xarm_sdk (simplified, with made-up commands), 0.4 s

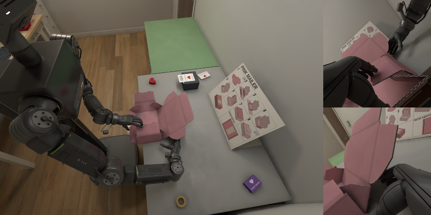R 506 -153 37, -48 77 -42, 86 51 -5, 81, tips 13 -9 103, 18 87 105, 3 88 105, -11 89 102, -24 87 87. L 320 -64 72, 38 -6 -92, -92 7 -39, 80, tips 13 7 104, 17 -85 105, 3 -85 105, -11 -86 102, -23 -85 87. Base. Camera 443 -480 867, 6 56 -83, 99 -14 -3
right.set_servo_cartesian([505.9, -153.4, 37.5, -173.2, -64.8, 114.3])
right.set_gripper_position(850)
right.move_thumb(12.7, -9.0, 103.5)
right.move_index(17.7, 86.9, 105.0)
right.move_middle(3.2, 87.7, 105.4)
right.move_ring(-10.9, 88.8, 102.2)
right.move_little(-24.0, 86.6, 86.5)
left.set_servo_cartesian([320.4, -63.6, 71.6, -157.2, -1.3, -95.1])
left.set_gripper_position(841)
left.move_thumb(12.5, 7.0, 104.3)
left.move_index(17.5, -85.3, 105.5)
left.move_middle(3.2, -85.3, 104.9)
left.move_ring(-10.9, -86.0, 101.9)
left.move_little(-23.4, -84.8, 87.5)
base.move(0.0, 0.0, 0.0)

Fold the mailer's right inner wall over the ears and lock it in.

right.set_servo_cartesian([504.8, -151.8, 37.6, -173.2, -64.8, 114.3])
right.set_gripper_position(845)
right.move_thumb(12.6, -9.3, 104.2)
right.move_index(17.7, 88.0, 105.0)
right.move_middle(3.2, 87.1, 105.3)
right.move_little(-23.1, 86.0, 87.3)
left.set_servo_cartesian([320.4, -63.2, 71.3, -157.3, -1.4, -95.1])
left.set_gripper_position(830)
left.move_thumb(12.5, 7.0, 104.6)
left.move_index(17.4, -85.3, 105.5)
left.move_middle(2.7, -83.9, 105.9)
left.move_ring(-10.8, -85.8, 102.1)
left.move_little(-23.6, -85.1, 87.0)
base.move(-0.1, 0.2, 0.0)
